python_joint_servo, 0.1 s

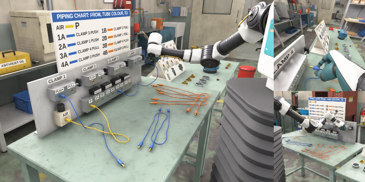R joints 19 49 74 1 -87 122, 419 -707 177, 41 -28 -87, -57 -82 0, 1, tips 17 35 124, 16 57 125, 6 45 63, -10 43 56, -22 42 51. Torso joints 389. Base. Camera 486 638 528, 0 -92 -38, -100 0 1
arm.servo_j([0.324, 0.848, 1.297, 0.010, -1.524, 2.121])
arm.gripper.move(0.001)
arm.move_thumb(0.017, 0.035, 0.124)
arm.move_index(0.016, 0.057, 0.125)
arm.move_middle(0.006, 0.045, 0.063)
arm.move_ring(-0.010, 0.043, 0.056)
arm.move_little(-0.022, 0.042, 0.051)
torso.move(0.389)
base.move(0.000, 0.000, 0.000)

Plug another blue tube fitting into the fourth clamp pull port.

arm.servo_j([0.392, 0.815, 1.221, -0.032, -1.497, 2.086])
arm.gripper.move(0.000)
arm.move_thumb(0.018, 0.047, 0.120)
arm.move_index(0.018, 0.046, 0.122)
arm.move_ring(-0.010, 0.043, 0.055)
arm.move_little(-0.021, 0.041, 0.052)
